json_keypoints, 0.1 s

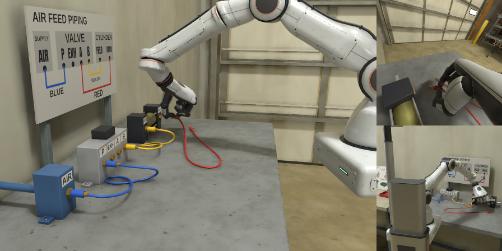R 605 -437 908, 15 -31 -94, -90 -43 0, 0, tips 25 53 154, 27 82 156, 9 64 89, -14 60 80, -31 60 72. Camera 588 891 1232, -2 -97 -26, -100 2 1
{"arm": {"points": [587.1, -399.2, 1020.5, 614.1, -432.3, 907.9, 596.0, -440.9, 907.9], "thumb": [25.3, 52.5, 153.8], "index": [26.8, 81.6, 155.8], "middle": [9.2, 64.4, 88.9], "ring": [-14.4, 60.2, 79.7], "little": [-31.1, 59.6, 72.3]}}

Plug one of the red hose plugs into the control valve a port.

{"arm": {"points": [587.8, -397.8, 1023.1, 614.5, -430.9, 910.5, 596.4, -439.5, 910.5], "thumb": [26.2, 66.4, 147.1], "index": [28.8, 68.4, 148.8], "middle": [9.3, 64.1, 89.3], "ring": [-14.7, 60.5, 79.2], "little": [-30.5, 59.6, 72.4]}}
